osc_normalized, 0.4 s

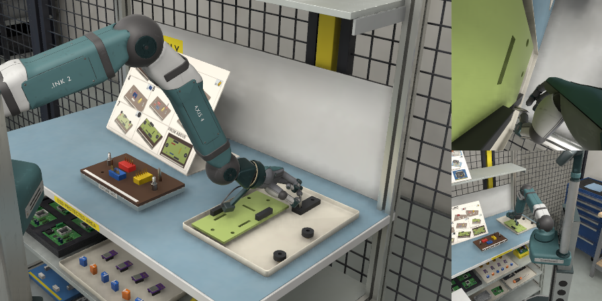R 362 -644 888, -20 -84 -50, 97 -24 1, 10, tips 17 29 106, 18 65 108, 6 44 73. Base. Camera -906 -447 1608, 91 -1 -42, 0 -100 1

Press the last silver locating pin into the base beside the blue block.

[0.038, 0.143, 0.165, 0.001, -0.001, 0.045, 0.79, 0.000, 0.000, 0.000, 0.000, 0.000, 0.000, 0.001, -0.001, 0.007, 0.000, 0.000, 0.000]
